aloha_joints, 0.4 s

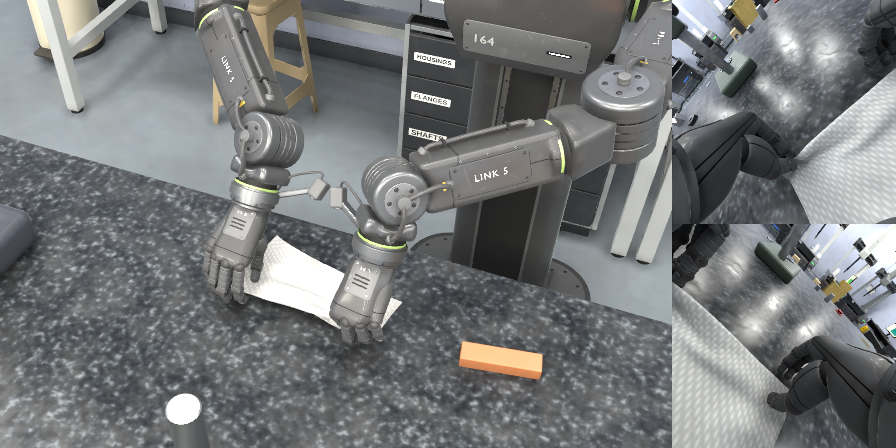R joints 103 47 -122 95 58 -48 72, 610 -247 13, 1 -1 -100, 100 -9 1, 27, tips 12 20 104, 17 59 105, 3 59 105, -11 60 102, -23 61 92. L joints 88 -4 -97 50 72 -65 51, 632 -81 25, -17 3 -98, -97 15 18, 0, tips 13 -32 105, 18 -42 106, 4 -41 106, -11 -38 103, -23 -40 92. Torso joints 657. Camera 1239 143 836, -66 -27 -70, -38 93 0
[1.529, -0.074, -1.694, 0.869, 1.250, -1.136, 0.894, 0.00, 0.013, -0.032, 0.105, 0.018, -0.042, 0.106, 0.004, -0.041, 0.106, -0.011, -0.038, 0.103, -0.023, -0.040, 0.092, 1.792, 0.817, -2.130, 1.666, 1.006, -0.837, 1.258, 0.33, 0.012, 0.020, 0.104, 0.017, 0.059, 0.105, 0.003, 0.059, 0.105, -0.011, 0.060, 0.102, -0.023, 0.061, 0.092, 0.657]

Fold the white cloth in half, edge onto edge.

[1.538, -0.064, -1.695, 0.894, 1.236, -1.128, 0.915, 0.00, 0.016, -0.057, 0.093, 0.016, -0.027, 0.098, 0.004, -0.034, 0.101, -0.011, -0.038, 0.103, -0.023, -0.040, 0.092, 1.783, 0.813, -2.130, 1.656, 1.003, -0.830, 1.258, 0.33, 0.013, 0.020, 0.104, 0.017, 0.059, 0.105, 0.003, 0.059, 0.105, -0.011, 0.060, 0.102, -0.023, 0.061, 0.092, 0.657]
